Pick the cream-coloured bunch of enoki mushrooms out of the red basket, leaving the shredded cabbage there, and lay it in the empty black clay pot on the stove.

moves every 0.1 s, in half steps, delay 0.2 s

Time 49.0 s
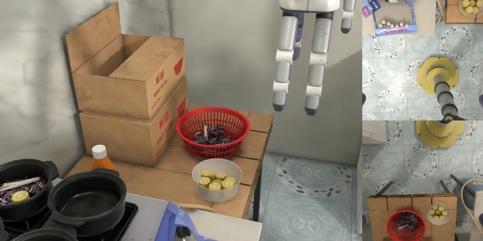C532 R619598546500600500467500406202t529383735i529616735m471616735r471384735e719540601 L558598452500600500533500594202t529617735i529383734m471383734r471617734e570545339

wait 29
L498500499
L497500497502498499500
L495502496
L495502495503498497500
L495502496503496497500
L491502494505496497500
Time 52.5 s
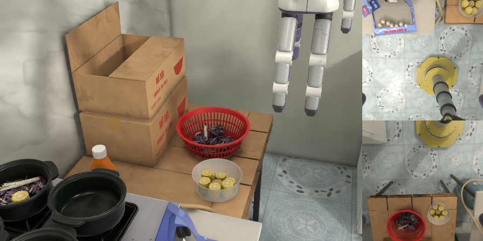C532 R619598546500600500467500406202t529383735i529616735m471616735r471384735e719540601 L557598452501600501532499595202t529617735i529383734m471383734r471617734e570546338

L489504493505496495500e498516483
L490504491505496495500e497518481
L488504492507494496500e495520480
L488504492508494494500e494522478
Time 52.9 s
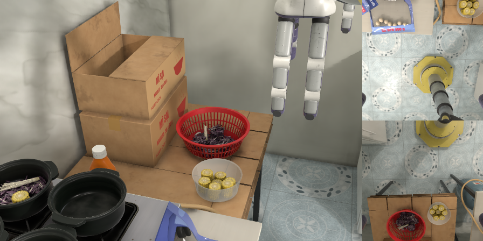C532 R619598546500600500467500406202t529383735i529616735m471616735r471384735e719540602 L556599451503600504530495595202t529617735i529383734m471383734r471617734e568549335

L486508490508494494500
L484508489508494494500
L484508491508492492500
L484508491511492491500e490534475
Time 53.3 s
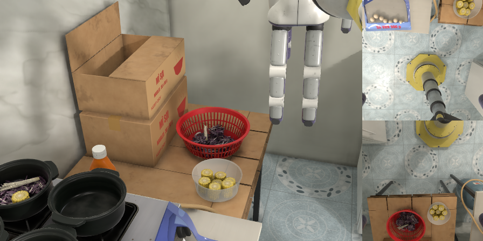C532 R619598545500600500467500406202t529383735i529616735m471616735r471384735e719540602 L553600449508599510525488596202t529617735i529383734m471383734r471617734e567553331

L482510491511492491500e493534473
L482510489511492491500e491538473
L482512491511492491500e487542473
L481514493511492489500e484546475
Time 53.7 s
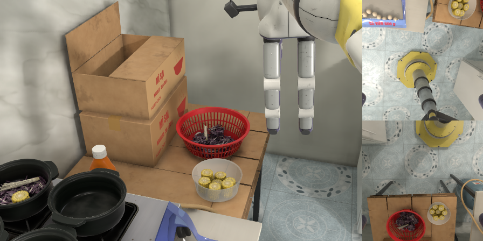C532 R619598545500600500467500406202t529383735i529616735m471616735r471384735e719540602 L550602448513597518519480596202t529617735i529383734m471383734r471617734e564561325

L481516493511492489500e482548476
L481518495512492487500e482552476
L482518497512494487500e481552478
L482520499512494485500e481556480
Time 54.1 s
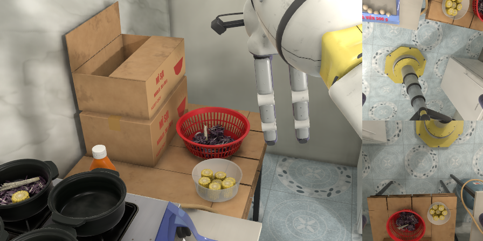C532 R619598546500600500467500406202t529383735i529616735m471616735r471384735e719540602 L546604447520594527511470595202t529617735i529383734m471383734r471617734e561571319

L481520501512492485500e481558480
L481522503512492485500e478560483
L482522505512494485500e477562485
L483524508513494483500e475564491
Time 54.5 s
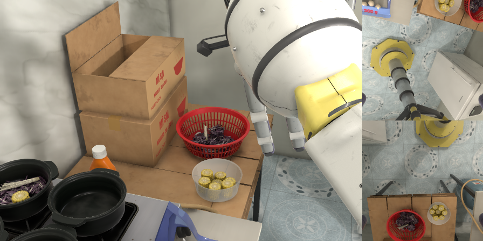C532 R619598546500600500467500406202t529383735i529616735m471616735r471384735e719540602 L543608447529588537502461592202t529617735i529383734m471383734r471617734e556583315

L484524512513494483500
L486524515513496483500
L486524519512496480500
L489526524512498480500
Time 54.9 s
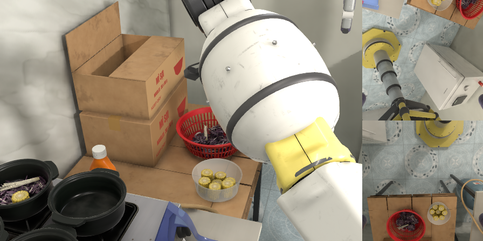C532 R619598546500600500467500406202t529383735i529616735m471616735r471384735e719540602 L540612449537580547492452587202t529617735i529383734m471383734r471617734e551598313

L492526529512498480500
L493526531512498478500
L495526534510500478500
L497526541510502478500e465570523
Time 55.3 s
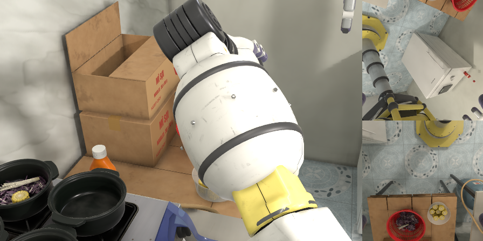C532 R619598546500600500467500406202t529383735i529616735m471616735r471384735e720540601 L538617454547569555483446583202t529617735i529383734m471383734r471617734e544613314

L500526546510502480500e462572531
L503522551510502480500e464574534
Re499500502 L506522555510504480500e462570539
L505522559511506482500e463560544
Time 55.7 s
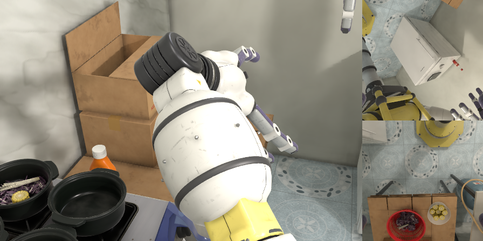C532 R619598546500600500467500406202t529383735i529616735m471616735r471384735e719540601 L538622462557557559475444579202t529617735i529383734m471383734r471617734e537627319

L509522567513508483500e460564555
L507522572512508487500e461558558
L504522569513508491500e466544557
L505520572514510495500e468538556
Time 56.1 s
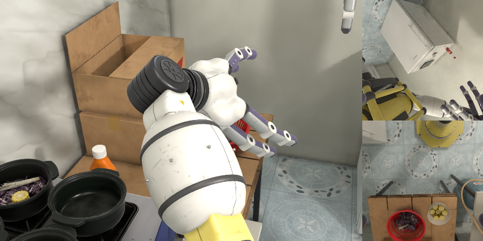C532 R619598545500600500467500406202t529383735i529616735m471616735r471384735e719540601 L540626474567545560471442576202t529617735i529383734m471383734r471617734e529642329

L503522571514510502500e471530554
L501522573515508506500e473520555
L503522571514508508500e472510557
L504522569516508511500e475504553
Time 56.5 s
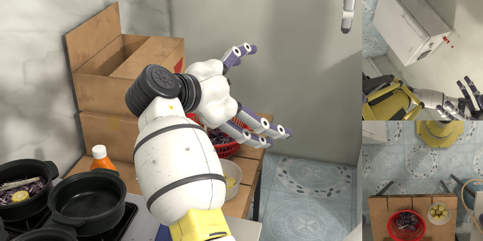C532 R619598545500600500467500406202t529383735i529616735m471616735r471384735e719540601 L541630489573537558474437573202t529617735i529383734m471383734r471617734e521651343

L504522569515508512500e477502552
L506522570515508514500e476492556
L510522571512510516500e478492556
L512522572512510516500e478486558
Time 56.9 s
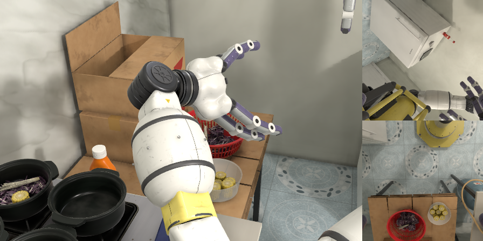C532 R619598546500600500467500406202t529383735i529616735m471616735r471384735e719540601 L543634504576536555485428567202t529617735i529383734m471383734r471617734e515654357

L513520574512510518500e480482559
L515524573511508520500e481476555
L518520571511508520500e484470552
L519522567511510520500e485470554
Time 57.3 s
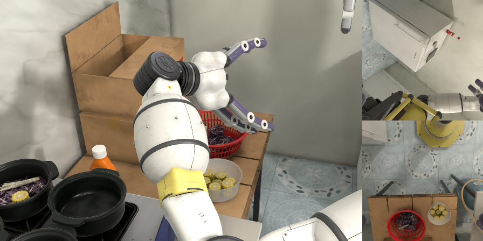C532 R619598545500600500467500406202t529383735i529616735m471616735r471384735e719540601 L545639519577539551500421562202t529617735i529383734m471383734r471617734e510652372

L519520565511510522500e487468555
L519522565511510522500e489466555
L520520564510510524500e490456551
L519520561508510523500e492454552
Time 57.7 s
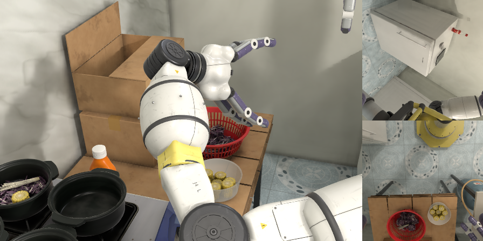C532 R619598546500600500467500406202t529383735i529616735m471616735r471384735e719540601 L550644533576545546516418554202t529617735i529383734m471383734r471617735e507646385

L517522559508510525500e495454550
Re501496502 L514520556508510525500e497450549
L513520551507510527500e499446548
L510520548507510527500e501446542
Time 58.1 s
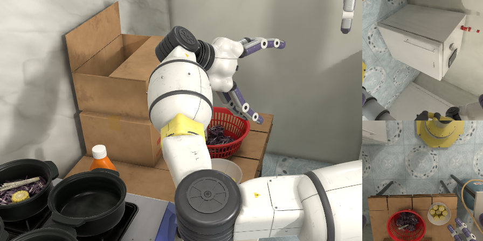C532 R619598546500600500467500406202t529383735i529616735m471616735r471384735e719540601 L554649546573554542534418546202t529617735i529383735m471383735r471617735e505638398

L508520546507510527500e503442540
L504516545507510527500e505442541
L502520540503510526500e508446539
L500516539505510526500e510440540
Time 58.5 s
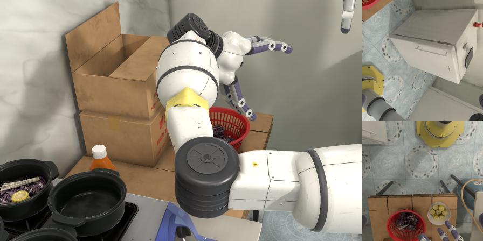C532 R619598546500600500467500406202t529383735i529616735m471616735r471384735e719539602 L556653557567564538552423538202t529617735i529383735m471383735r471617735e505627410

L496516536505510528500e512438539
L493514533505510528500e514440533
L490512530503510526500e516438533
L486510527503510526500e518438534
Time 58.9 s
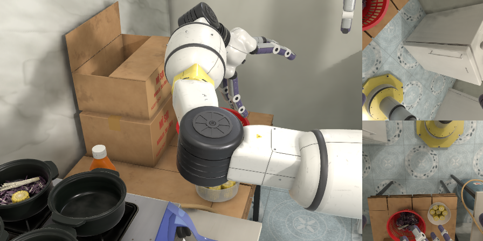C532 R619598546500600500467500406202t529383735i529616735m471616735r471384735e719540601 L556658564558574535568433530202t529617735i529383735m471383735r471617735e507616419

L483508524503510528500e519440530
L482506522501508527500e520442526
L478504521501508525500e521442522
L476502518501508525500e523442523
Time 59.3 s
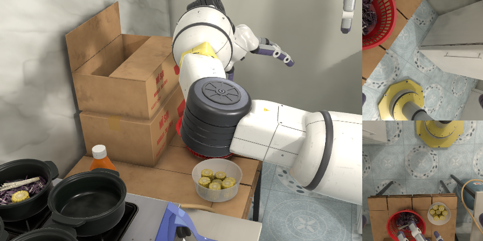C532 R619598545500600500467500406202t529383735i529616735m471616735r471384735e719540601 L553661570547582532581445521202t529617735i529383735m471383735r471617735e511604426

L477500516502508523500e523446523
L475498514500508523500e522452518
L472496513500508523500e524450519
L472496511500506523500e524452517
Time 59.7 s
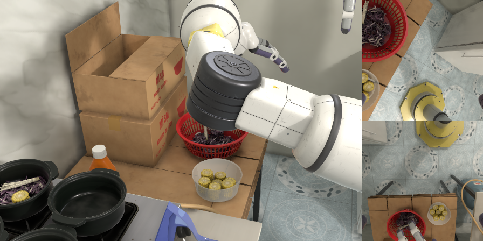C532 R619598546500600500467500406202t529383735i529616735m471616735r471384735e719540601 L548662574535588530590459515202t529617735i529383735m471383735r471617735e515593431

L475494510501506521500e523454513
L475492508499506518500e523456513
L473490507499506518500e522460512
L473490507499504518500e522462510
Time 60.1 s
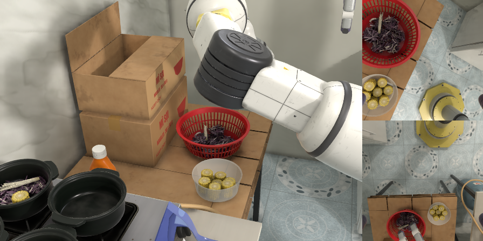C532 R619598546500600500467500406202t529383735i529616735m471616735r471384735e719540601 L542661577524593529596472509202t529617735i529383735m471383735r471617735e520584435

L474490505499504518500e522464510
L474490503500504516500e521466508
L476490504500504515500e519470507
L479490502499504512500e519472507
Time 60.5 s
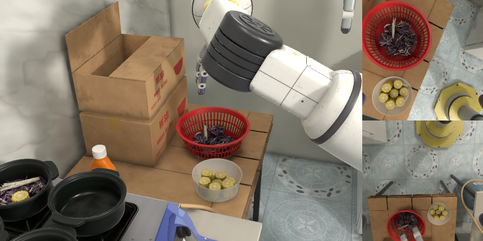C532 R619598546500600500467500406202t529383735i529616735m471616735r471384735e719540601 L536659578514595527599484505202t529617735i529383735m471383735r471617735e524577437

L481490501499504512500e517476507
L483490502499502510500e514478504
L485492502499502510500e513480506
L487490503500502508500e512482503
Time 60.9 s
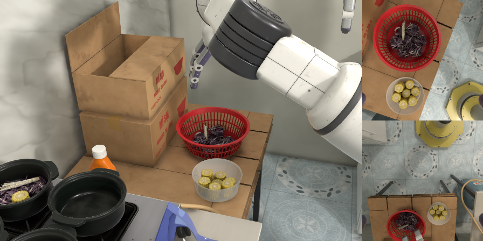C532 R619598546500600500467500406202t529383735i529616735m471616735r471384735e719540601 L531657579506596527600493502202t529617735i529383735m471383735r471617735e528572439

L491492502e510488503
L492496500499500504500
L492498500499500504500
hold
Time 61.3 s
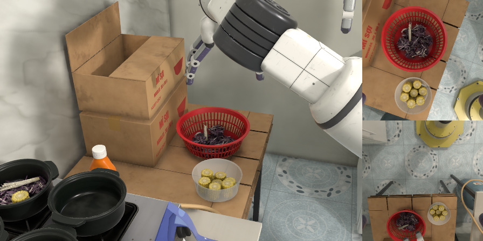C532 R619598546500600500467500406202t529383735i529616735m471616735r471384735e719540601 L528655579502596526600498500202t529617735i529383735m471383735r471617735e530569439

hold
L500498500
hold
hold
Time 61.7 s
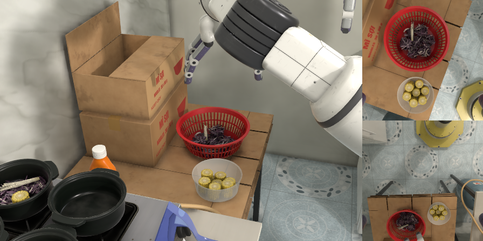C532 R619598545500600500467500406202t529383735i529616735m471616735r471384735e719540601 L527655579500597526600500500202t529617735i529383735m471383735r471617735e530568440

L499504502t500495500i500505500m500505500r500495500
L499508504t500488500i500512500m500512500r500488500
L498512508t500489500i500512500m500512500r500488500
L498512508t500491500i500511500m500511500r500489500
L497514510t500494500i500511500m500511500r500489500
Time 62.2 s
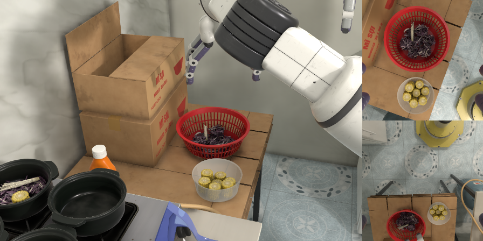C532 R619598546500600500467500406202t529383735i529616735m471616735r471384735e719540601 L527656580500597526600500500189t529607735i529393735m471393735r471607735e530568440

L495514509t500495500i500511500m500511500r500489500
L495514511t500494500i500511500m500511500r500489500
L495514511t500493500i500511500m500511500r500489500
L497516512t500492500i500511500m500511500r500489500
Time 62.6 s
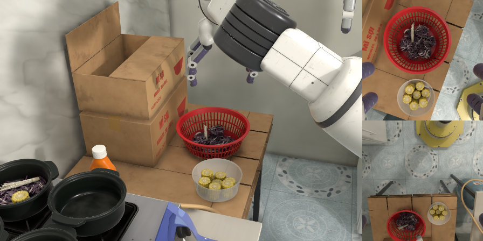C532 R619598546500600500467500406202t529383735i529616735m471616735r471384735e719540601 L526659582500597526600499500166t529598735i529407735m471407735r471593735e530570442

L497518512t500492500i500511500m500511500r500489500
L495520511t500491500i500511500m500511500r500489500
L495520511t500491500i500511500m500511500r500489500
L494520513t500491500i500512500m500512500r500488500
